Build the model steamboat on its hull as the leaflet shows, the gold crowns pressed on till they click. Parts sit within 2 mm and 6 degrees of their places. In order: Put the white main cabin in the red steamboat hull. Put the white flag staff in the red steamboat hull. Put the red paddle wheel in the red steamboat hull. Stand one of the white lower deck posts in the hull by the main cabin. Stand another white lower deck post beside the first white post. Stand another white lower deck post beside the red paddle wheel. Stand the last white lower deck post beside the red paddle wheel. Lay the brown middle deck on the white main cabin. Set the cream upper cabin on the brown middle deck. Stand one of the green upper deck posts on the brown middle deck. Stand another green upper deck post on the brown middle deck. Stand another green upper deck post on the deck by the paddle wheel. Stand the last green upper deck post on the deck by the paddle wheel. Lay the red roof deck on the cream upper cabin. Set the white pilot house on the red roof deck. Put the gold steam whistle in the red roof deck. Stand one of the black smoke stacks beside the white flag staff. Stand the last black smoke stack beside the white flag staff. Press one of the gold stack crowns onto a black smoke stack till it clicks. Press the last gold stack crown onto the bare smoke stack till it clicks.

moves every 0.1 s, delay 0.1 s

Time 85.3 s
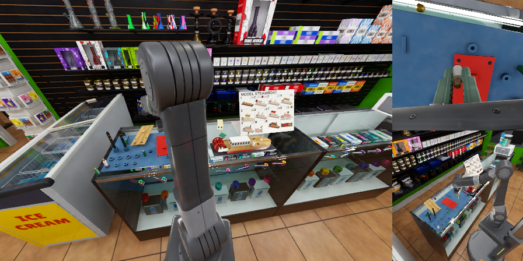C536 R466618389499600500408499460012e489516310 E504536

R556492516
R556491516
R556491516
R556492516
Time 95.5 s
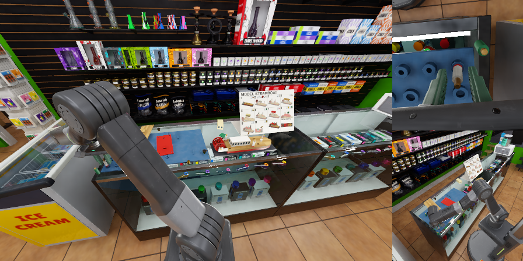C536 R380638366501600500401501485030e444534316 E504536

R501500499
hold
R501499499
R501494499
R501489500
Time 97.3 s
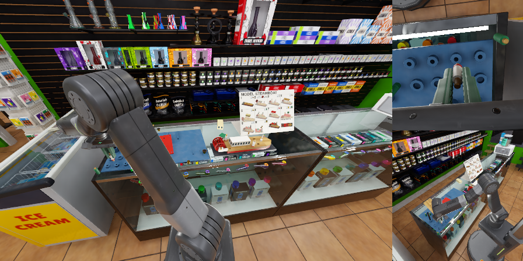C536 R394627368500600500401500487012e456527314 E504536

R557492509500502500500
R557491509500503500500
R557491509
R557492509500502499500
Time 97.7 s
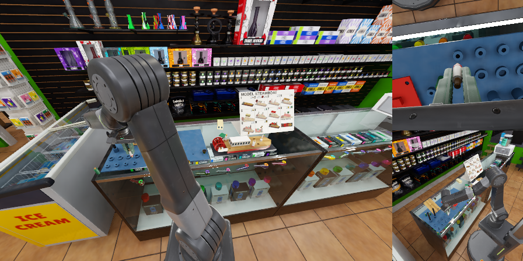C536 R417624372499600500400499491012e471520311 E504536

R557492509500503499500
R557492509
R557492509500502499500
R557492509500503499500
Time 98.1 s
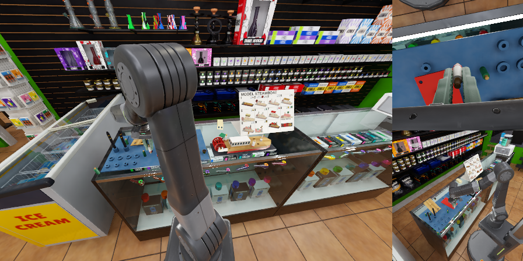C536 R441621376499600500400499494012e483516307 E504536

R557492509
R557492509501502499500
R557492510501503499500
R557492510500503500500
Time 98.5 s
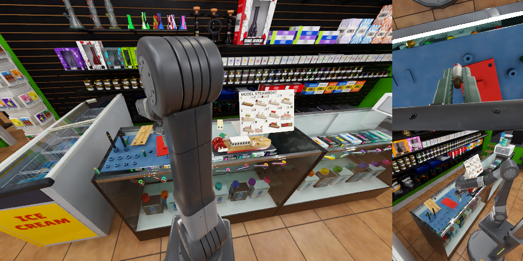C536 R465617380500600500400500498012e492515303 E504536

R557492510500502500500
R557492510500502499500
R557492509500502499500
R557492510500503499500
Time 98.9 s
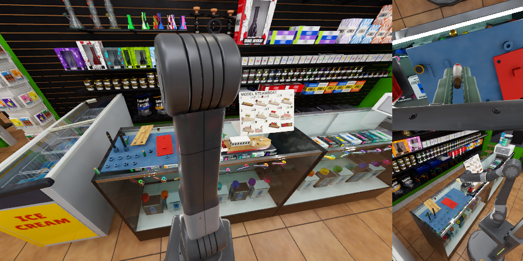C536 R489614383499600500400499501012e497514301 E504536

R557493510500503499500
R557494510500502499500
R557496510500502499500
R557499510500502499500
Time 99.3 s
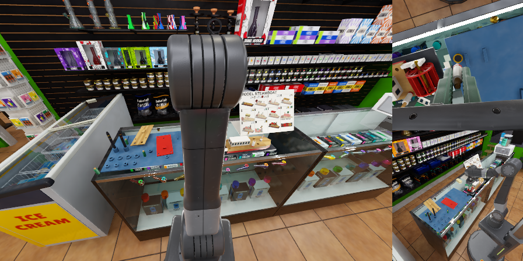C536 R513611387499600500400499505012e501514304 E504536

R554503510500502499500
R551507509500502499500
R543513507500502499500
R534517506500502499500
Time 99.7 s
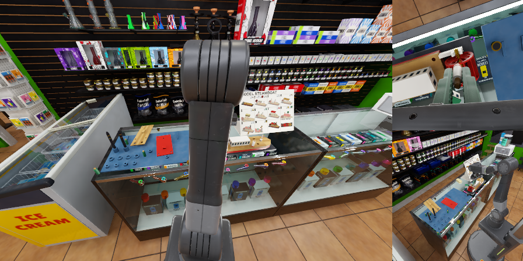C536 R536613391499600500400499508012e506516312 E504536

R523522505500502499500
R514525503
R507524500
R502519499
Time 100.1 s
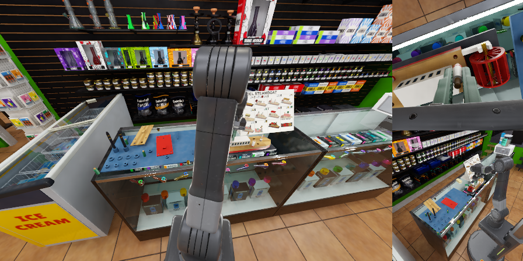C536 R547622393500600499401500511012e510519321 E504536

R500511499
hold
hold
R499499499
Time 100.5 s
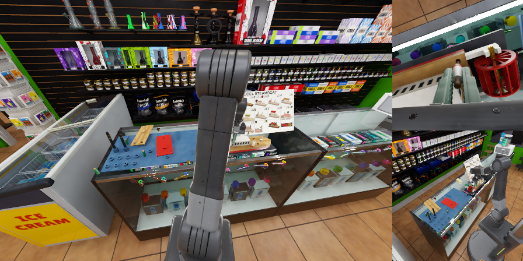C536 R547627393500600499401500511012e511520324 E504536

hold
hold
R499500499
R498500499
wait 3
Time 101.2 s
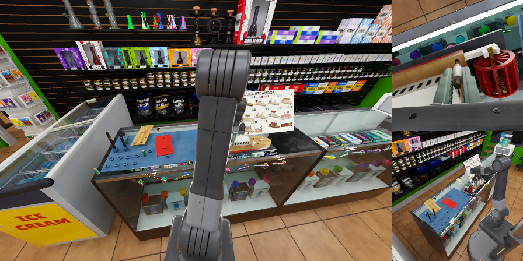C536 R547628393500600499401500511012e511520323 E504536

R500503498
R500506497
R500507497
R499505498
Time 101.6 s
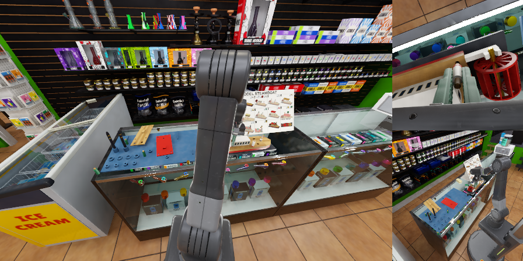C536 R547629393500600500401500511012e511520324 E504536

R499505499
R500505499
R500505499
R500505499
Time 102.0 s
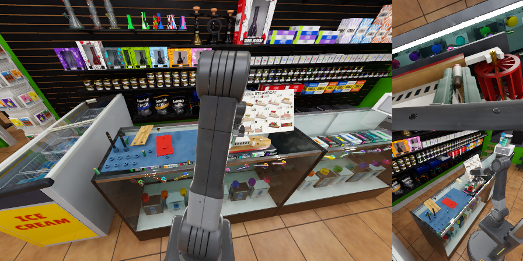C536 R547632392500600499401500511012e511520325 E504536

R499503499
hold
hold
R499500499500501500515
R499500499500501500509
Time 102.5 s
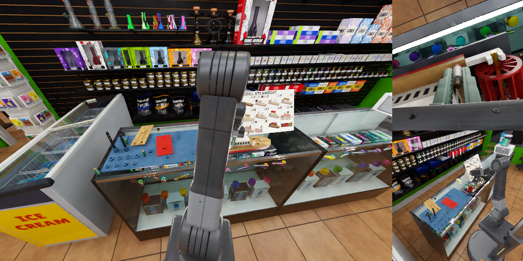C536 R547633392500600500401500511012e512521326 E504536

R500500499500500500500
hold
hold
hold
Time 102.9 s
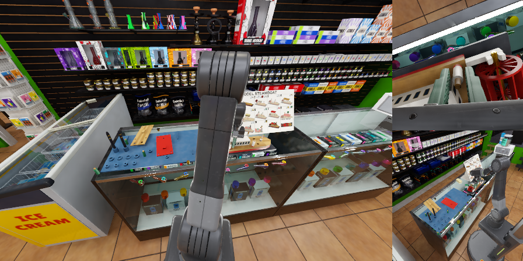C536 R547633392500600499401500511021e512521326 E504536

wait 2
R499489499
R499478499
R498472500
R495473501500501500500
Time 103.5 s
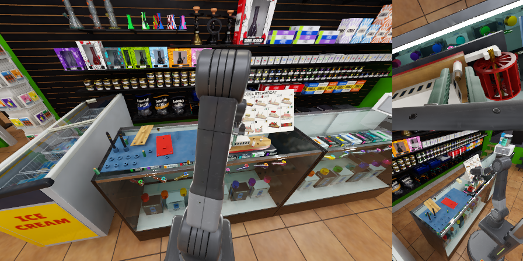C536 R547627392500600500401500511021e511520323 E504536

R484478504500504500500
R472484508500508500526
R460491513499512500500
R452497516499514500500
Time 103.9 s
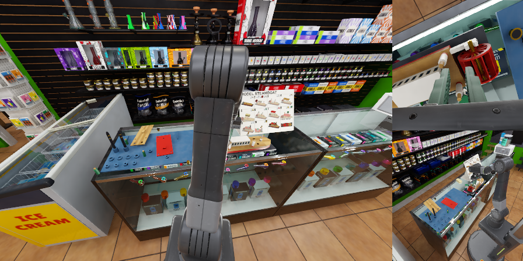C536 R539619395500600499402500519021e508518319 E504536

R447502517500515500500
R446505517500516501500
R447505517500516501500
R447505517500515501500
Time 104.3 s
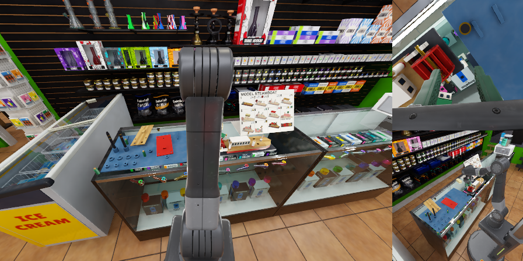C536 R516620403500600498409501541047e502519322 E504536

R447505517500515501500
R447506517500516501500
R447506518500516501500
R447505518500515501500
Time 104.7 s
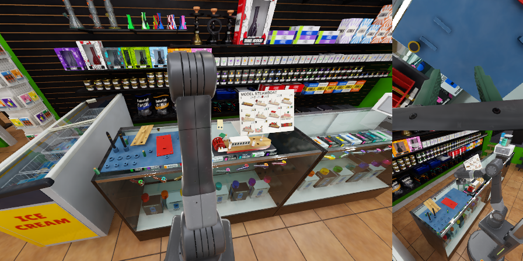C536 R494622411499600498421501561047e494521328 E504536

R447505517500515501500
R447505517500515501500
R447505517500516501500
R448505517500516501500
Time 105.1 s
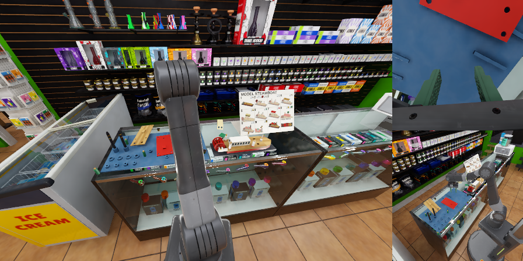C536 R471625419498600498436501577047e485526336 E504536

R448505517500515501500
R448505517500515502500
R447505517500515502500
R448505517501515501500
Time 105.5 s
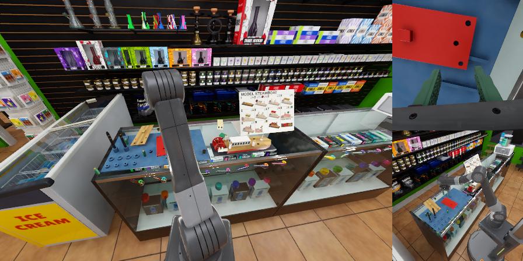C536 R449627426497600498456501590047e475533344 E504536

R448505517501516501500
R448505517500516501500
R448505517500515501500
R449505518501515501500
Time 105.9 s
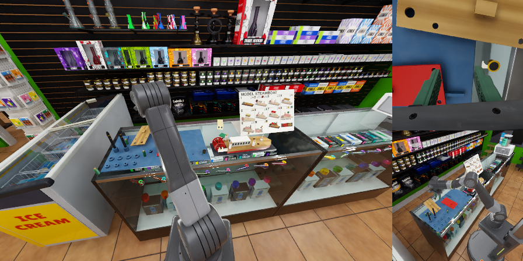C536 R426630434496600498478501598047e463543351 E504536

R452505516501514501500
R458507514500512501500
R470509510500509501500
R482510506501506501500
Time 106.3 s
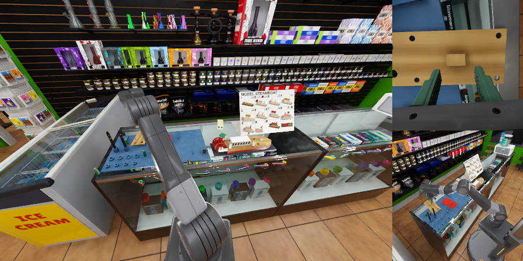C536 R406633441495600499497501600047e451558358 E504536

R492506502501503501500
hold
hold
hold
hold
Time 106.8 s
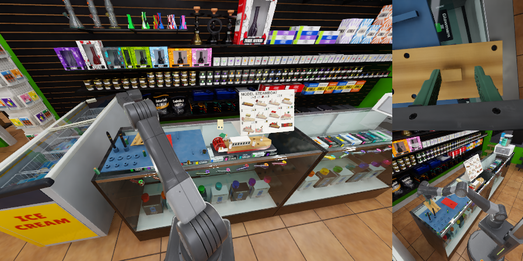C536 R403635442494600500501500600047e447563360 E504536

hold
R503498498
hold
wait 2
R504505495
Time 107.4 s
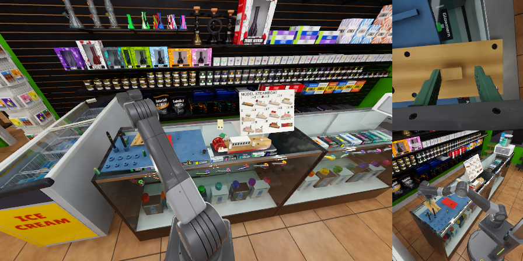C536 R403635442494600500501500600047e448562360 E504536

R507511491500500499500
R507512492
R504511496
R502507499
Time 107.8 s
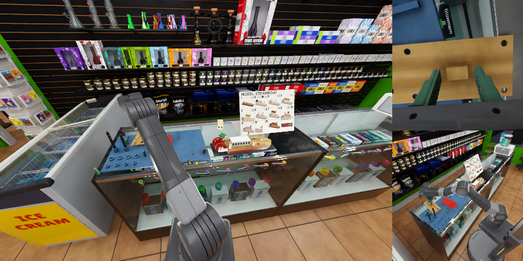C536 R405639440495600500501500600047e448560359 E504536

R501503499
hold
R501498498500500500473
hold
R501499499
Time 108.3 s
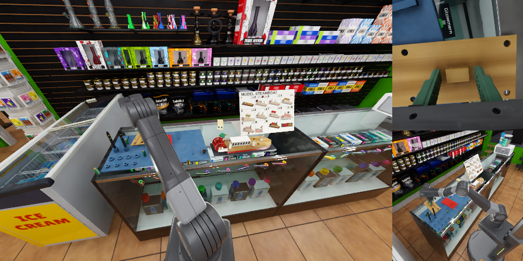C536 R406641440495600500501500600047e448560359 E504536

hold
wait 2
R501498499
R501495499
R501490499
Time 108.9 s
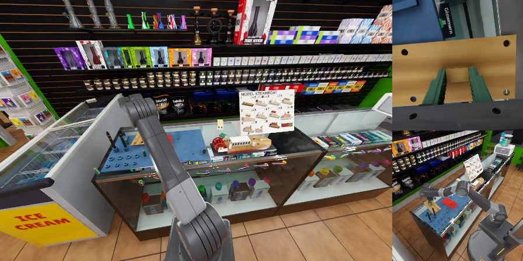C536 R406641440495600500501500600031e448560359 E504536

R501487499
R501487499
R501491499
hold
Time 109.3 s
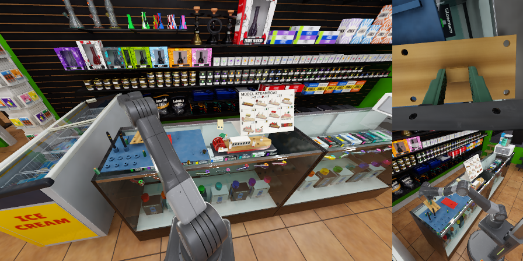C536 R406637440495600500501500600031e449559358 E504536

hold
hold
R505488498500496501500
R510477497500493501500
R521472494500490501500
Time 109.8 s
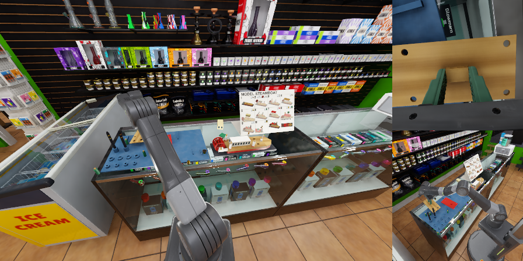C536 R406635440495600500499500600031e450558358 E504536

R531476492500488501500
R542480490500486501500
R549485488499485501500
R554489487499484501500
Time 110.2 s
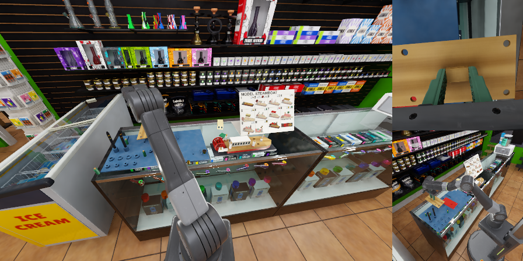C536 R418625437494600499482500598031e458548354 E504536

R556492487499483501500
R556494487499483501500
R556495487499484501500
R556495487499484501500
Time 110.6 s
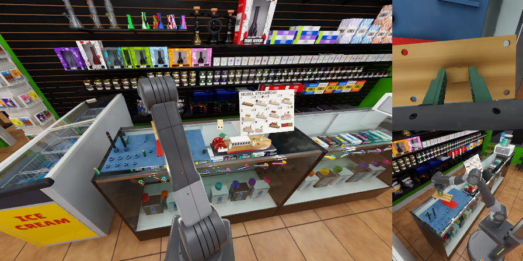C536 R441622432492600496458500591031e471537348 E504536

R556495487499483501500
R556496486499483501500
R556496486499483501500
R556496487499484501500
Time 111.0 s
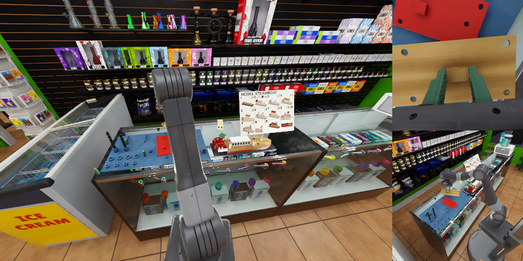C536 R464620427491599493437500578031e482531344 E504536

R556496487499484501500
R556496486498483500500
R556495486498483500500
R556496487498483500500
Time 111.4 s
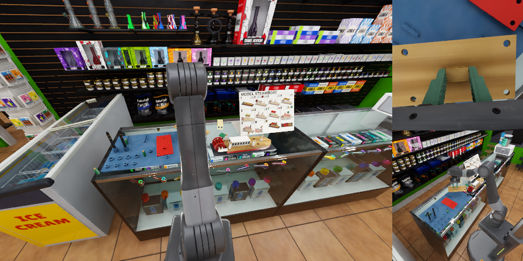C536 R488619421491599490420499560031e492528340 E504536

R556496487499483501500
R555496486499483500500
R556496486499484500500
R556496487498484500500
